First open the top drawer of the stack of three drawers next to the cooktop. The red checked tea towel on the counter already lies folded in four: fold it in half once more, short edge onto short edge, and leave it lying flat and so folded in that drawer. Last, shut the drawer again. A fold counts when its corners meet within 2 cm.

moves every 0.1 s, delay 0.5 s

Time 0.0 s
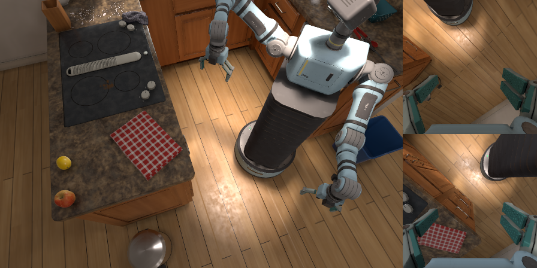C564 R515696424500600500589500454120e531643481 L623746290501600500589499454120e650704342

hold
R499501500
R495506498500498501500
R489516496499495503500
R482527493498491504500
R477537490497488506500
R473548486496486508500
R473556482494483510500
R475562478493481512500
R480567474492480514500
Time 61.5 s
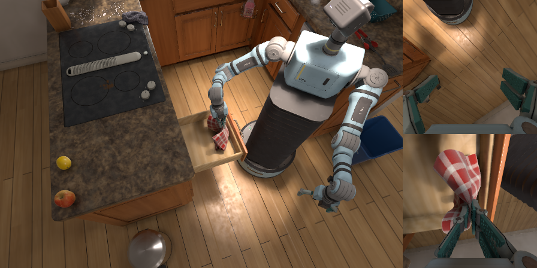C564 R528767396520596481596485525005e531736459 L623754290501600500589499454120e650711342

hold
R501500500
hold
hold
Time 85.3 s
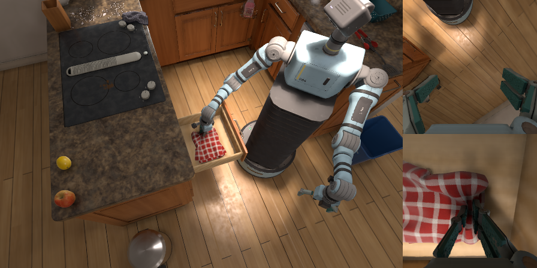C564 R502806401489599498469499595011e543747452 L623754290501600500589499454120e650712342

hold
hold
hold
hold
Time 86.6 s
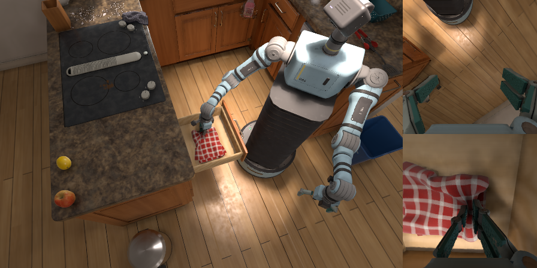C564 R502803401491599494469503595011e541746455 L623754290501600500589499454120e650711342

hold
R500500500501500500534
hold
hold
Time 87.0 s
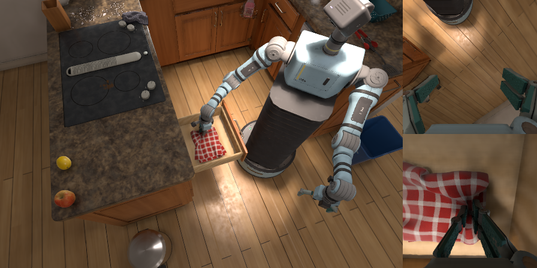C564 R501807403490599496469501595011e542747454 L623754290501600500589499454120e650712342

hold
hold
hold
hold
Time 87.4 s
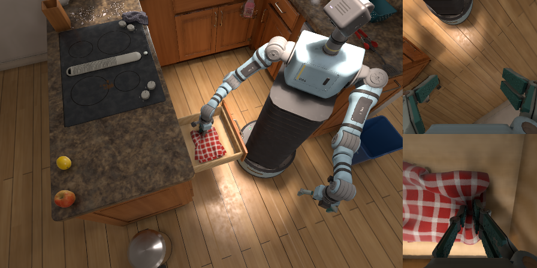C564 R501807403490599497469500595020e542747454 L623754290501600500589499454120e650711342

hold
R500498500 L500498500
R500493500e500493502 L500493500e500493500
R500486501e501485501 L500485500e500485500
R500479501e500479501 L500478500e500479500
R501474500e499478502 L501474500e500477499
R501476500e499479502 L501476500e500478500
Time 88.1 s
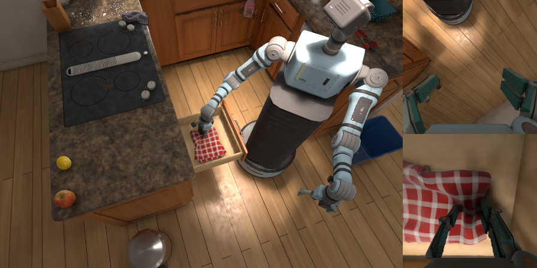C564 R501807403490599497469500595046e542747454 L623754290501600500589499454120e650711342

R500480500e500480501 L501480501e500480500
R500480500e500479500 L500481501e500480500
R500479500e501479500 L500480500e500479500
R500480500e501479500 L500480500e500479500
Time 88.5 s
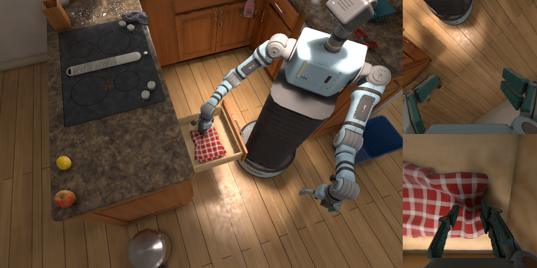C564 R501800403490599497469500595046e542739454 L623746290501600500589499454120e650703342

R500481500e501480500 L500480500e500480500
R500480500e501480501 L500480500e500480500
R500480500e501480501 L500480500e500480500
R500481500e501480501 L500481500e500481500
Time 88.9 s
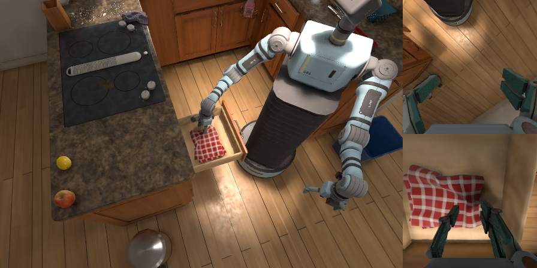C564 R501790403490599497469500595046e542730454 L623737290501600500589499454120e650695341

R501486500e502482500 L500486500e501483501
R501492500e503487499 L501493501e501489501
hold
R500500500
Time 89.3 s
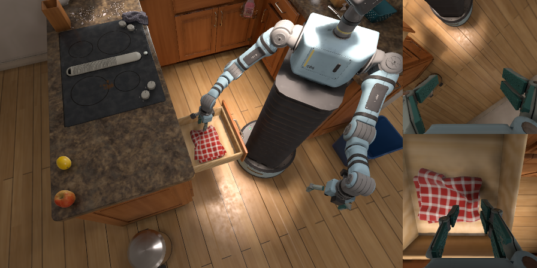C564 R501783403490599497469500595046e542724454 L623729290501600500589499454120e650688341

hold
hold
R502502499498505500506
R505505497497511499500 L500499500
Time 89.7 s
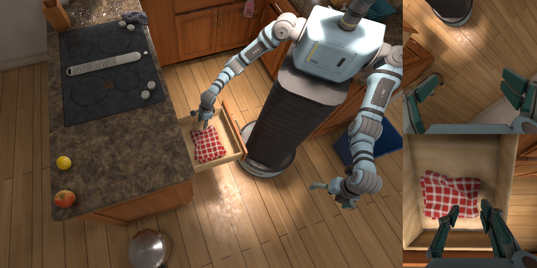C564 R501777403490599497469500595046e542717454 L623723290501600500589499454120e650681342

R508507496497515498500
R508507495497517498497
R509508495497518498500
R509508495496518498500
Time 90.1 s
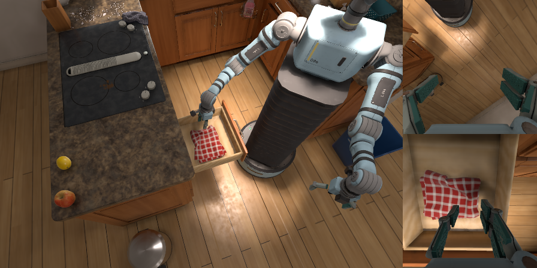C564 R501777403490599497469500595046e543716454 L623723290501600500589499454120e650681342

R509508495496518498500
R509508494496518498500
R509508495497518498500
R508508495497518498500
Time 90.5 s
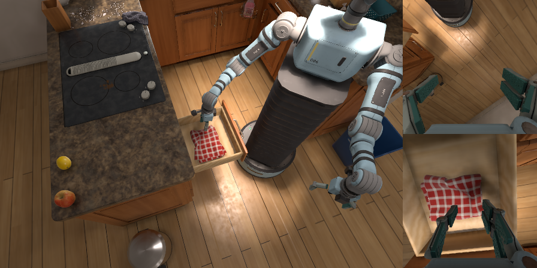C564 R504780401491599495489505599051e544718453 L623723290501600500589499454120e650681342

R509508495496518498500
R509508495496518498500
R509508495496518498500
R509508495496518498500
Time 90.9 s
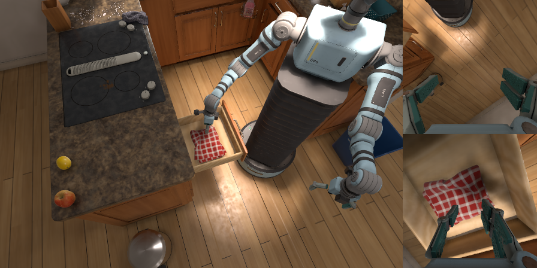C564 R508784399493599491516510598049e547720453 L623723290501600500589499454120e650681342

R508508495496518497500
R508508495497518497500
R508507496497518498500
R508507496496518498500
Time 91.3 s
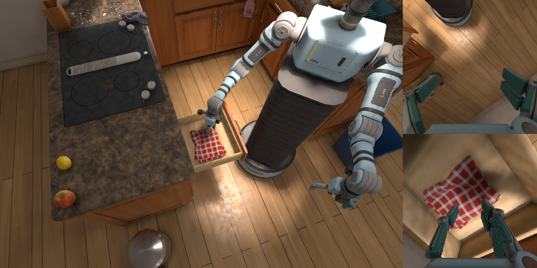C564 R512788397493599488545514588049e551722452 L623723290501600500589499454120e650681342

R508508496496518498500
R508508496496518498500
R509507496496518497500
R509507496496518497500
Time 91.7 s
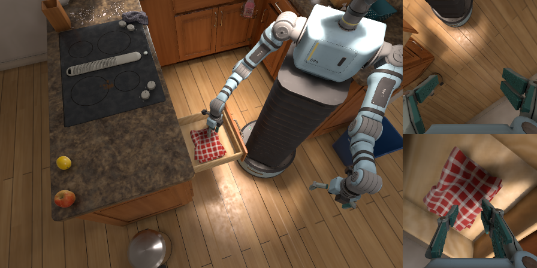C564 R515791395493599485565516574049e553723452 L623723290501600500589499454120e650681342

R508506497497515498500
R506505497498512499500
R504503498499507499500
hold
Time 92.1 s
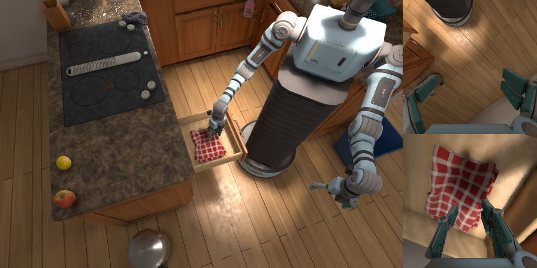C564 R518794393492598482583517553049e557725452 L623723290501600500589499454120e650681342

R499499500
hold
hold
hold
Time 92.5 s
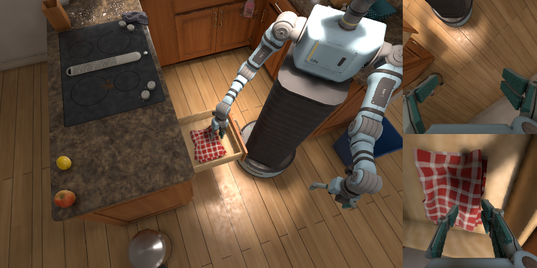C564 R521797392490597480593516532049e560726452 L623723290501600500589499454120e650681342

R501505500
R501511500
R500513500
R500513500
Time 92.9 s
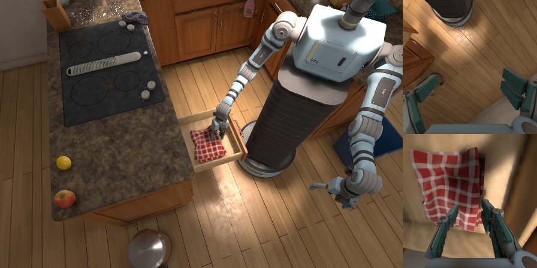C564 R522797392490597480594515530049e560726452 L623723290501600500589499454120e650681342

R500513500
R500512500
R500507500
hold
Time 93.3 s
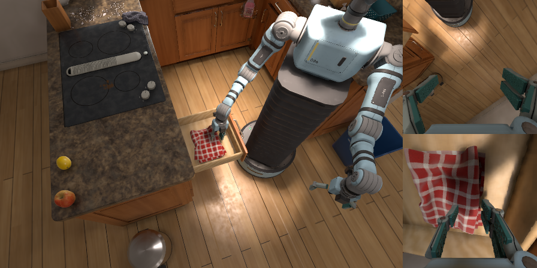C564 R522800391491597480594515530049e560726451 L623723290501600500589499454120e650681342

hold
R500500501500500500460
R500500501500500500460
R500500500500500500460
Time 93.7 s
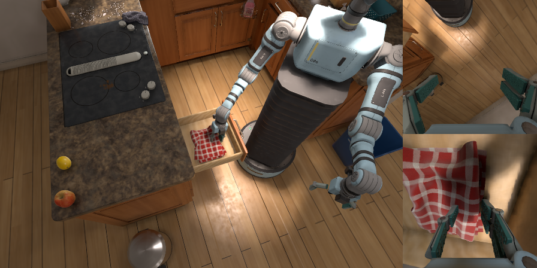C564 R521806391491597480594515530049e560726448 L623723290501600500589499454120e650681342

R500500500500500500490
R500500500500500500493
R500500501500500500494
R500500500500500500494
hold
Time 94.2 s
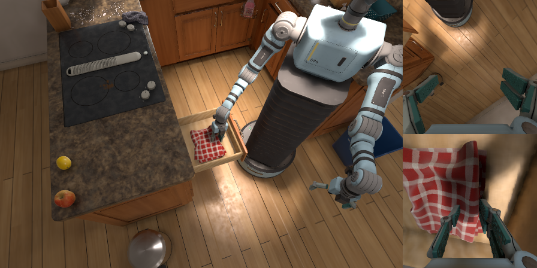C564 R521806392491597480594515530033e561726448 L623723290501600500589499454120e650681342

hold
hold
R501500500500500500490
hold
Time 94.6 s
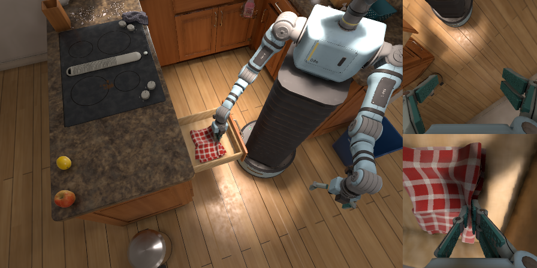C564 R521806391490597479594516530006e560726448 L623723290501600500589499454120e650681342

hold
hold
hold
R498491500500500499500
R496482499500500498500
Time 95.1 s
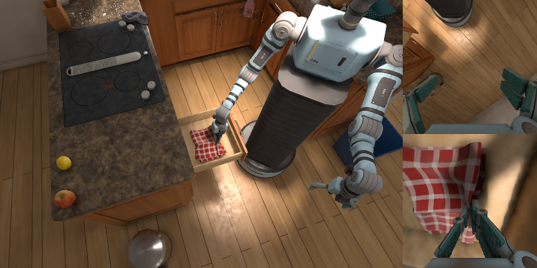C564 R521806391490597479594516530005e561726448 L623723290501600500589499454120e650681342

R494477499
R493477498501500498500
R492476498501500497500
R490475497500499497500
R488474497500499497500
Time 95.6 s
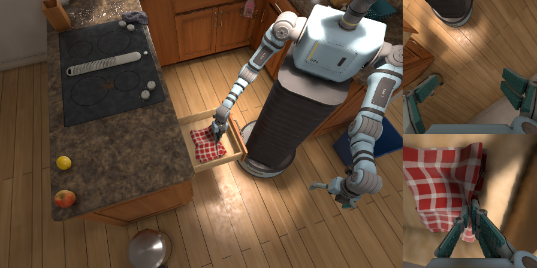C564 R521803391491597479594515530005e560726448 L623723290501600500589499454120e650681342

R488474497500500496500
R489475497
R489478498500500497500
R493486498
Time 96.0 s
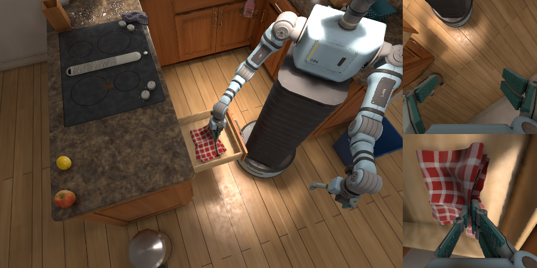C564 R518793391494598480595512530005e557725450 L623723290501600500589499454120e650681342

hold
hold
hold
hold
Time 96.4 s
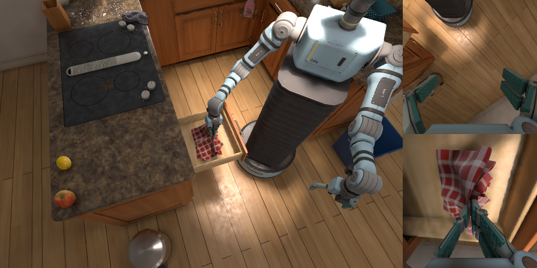C564 R513783390498598480595508530005e550721451 L623723290501600500589499454120e650681342

hold
hold
hold
hold
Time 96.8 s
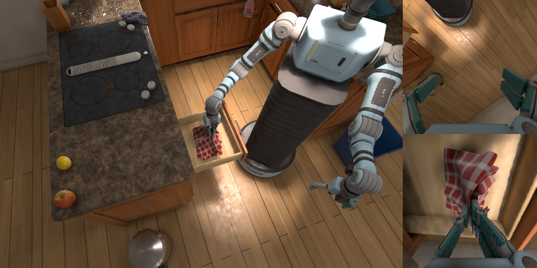C564 R512781389499598480595507530005e548720450 L623723290501600500589499454120e650681342

hold
hold
hold
hold
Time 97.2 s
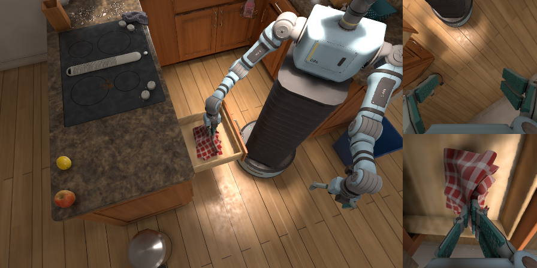C564 R512781389499598480595507530005e548720450 L623723290501600500589499454120e650681342

R506509501500500501500
R512518502500500503500
R515523503500500504500
R514523504500500503500
R513523504500500503500
R511521503499500503500
R509520502
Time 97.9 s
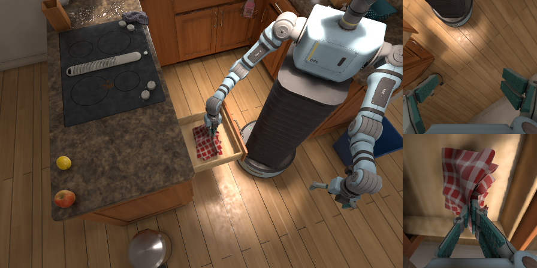C564 R514783390499598480595508531005e548720450 L623723290501600500589499454120e650681342

R507520501499500502500
R506519501499500502500
R505518502500500503500
R503511502500500502500
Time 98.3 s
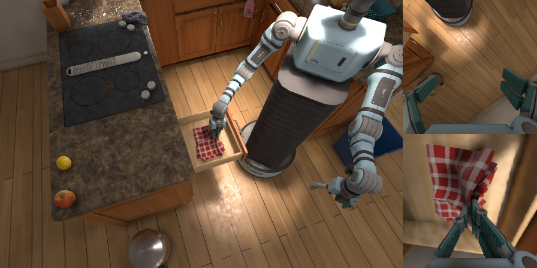C564 R519793391494598480594512531005e556724451 L623723290501600500589499454120e650681342

hold
R500500500
hold
R500500500500500500540
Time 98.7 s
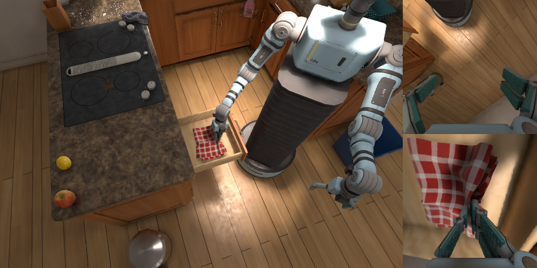C564 R522802392492597479594514531005e560726450 L623723290501600500589499454120e650681342

R500500500500500500540
R500500500500500500540
R500500500500500500532
hold
hold
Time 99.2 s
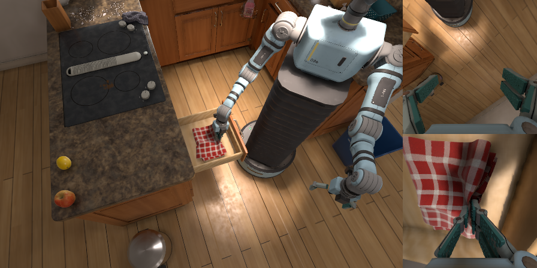C564 R523804392490597479594516531005e561727450 L623723290501600500589499454120e650681342

hold
hold
R500499498502500499518
R499499495503501499500
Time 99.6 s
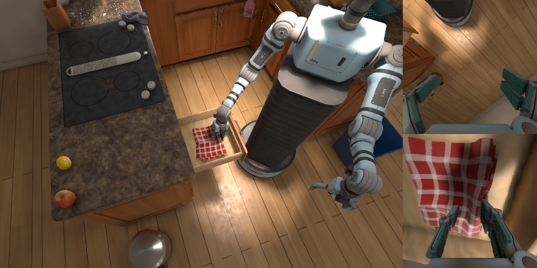C564 R523804392491597479594516531049e561727450 L623723290501600500589499454120e650681342

R499498494504501499500
R499497495504501499500
hold
R500499499501500500500
hold
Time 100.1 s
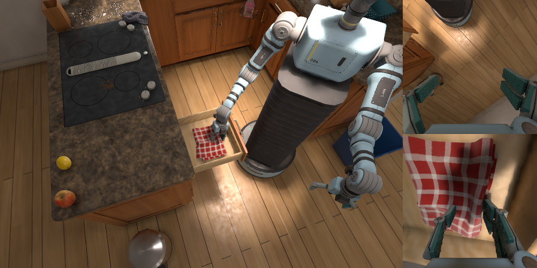C564 R523804391491598481594514531065e561727449 L623723290501600500589499454120e650681342

hold
R501500500500500500460
R501500500500500500460
R500500500500500500460
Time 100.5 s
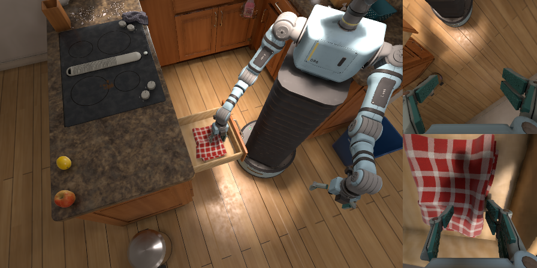C564 R522803389492599485595512530068e560726444 L623723290501600500589499454120e650681342

R500500500500500500460
R500500500500500500461
hold
hold
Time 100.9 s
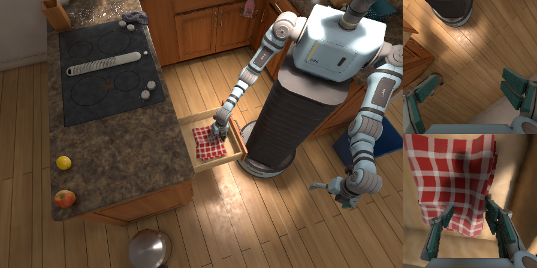C564 R522803389492599485595512530064e560726444 L623723290501600500589499454120e650681342

hold
hold
hold
hold
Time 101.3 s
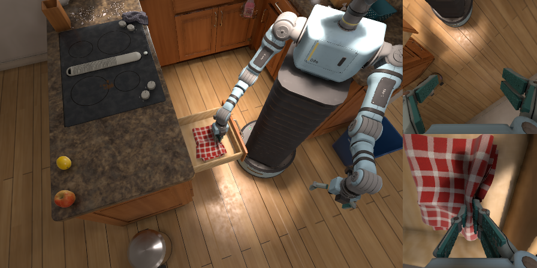C564 R522803389492599485595512530007e560726444 L623723290501600500589499454120e650681342

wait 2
R498492500
R495483500500500499500
R494479499
R493478498
R492477498500500498500
R491477498
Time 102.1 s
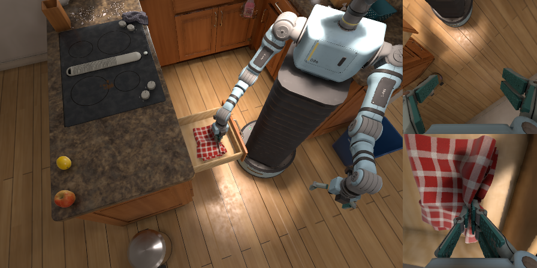C564 R522802389492599485595512530004e560726444 L623723290501600500589499454120e650681342

R489477498500499497500
R488477497499499497500
R488478497499500497500
R489481497499500498500
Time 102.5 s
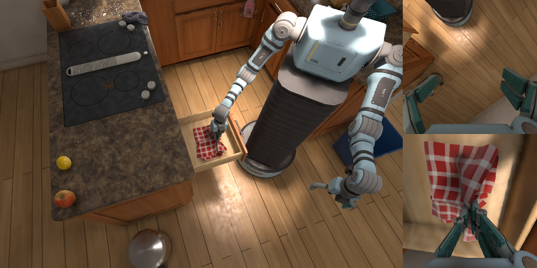C564 R520793389493599485595511530004e558725446 L623723290501600500589499454120e650681342

R493489499
R497495500
hold
hold
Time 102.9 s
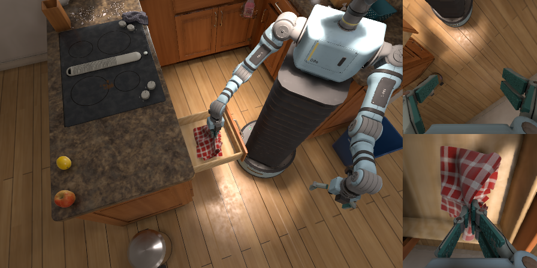C564 R515784388496599484595509531004e552722447 L623723290501600500589499454120e650681342

hold
hold
hold
hold
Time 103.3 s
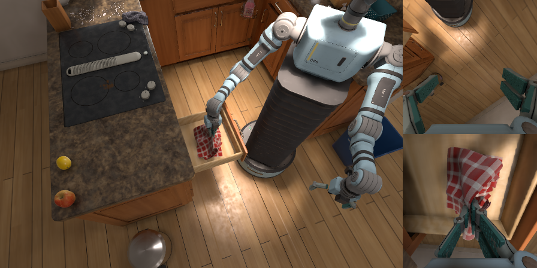C564 R513780387498599484595507531004e549720446 L623723290501600500589499454120e650681342

hold
hold
hold
hold
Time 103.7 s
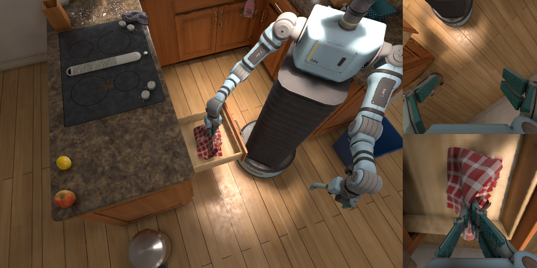C564 R513780387498599484595507531004e549720446 L623723290501600500589499454120e650681342

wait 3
R507508502
R514517504
R517522506
R517524506
R516523505
R513521504
R511519504
R510518503
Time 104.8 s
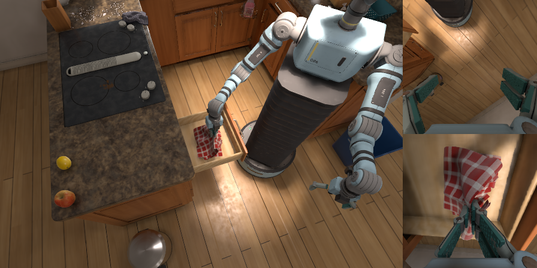C564 R515783388498599484595507531004e551722447 L623723290501600500589499454120e650681342

R509516503
R507514503
R506513502
R505512502
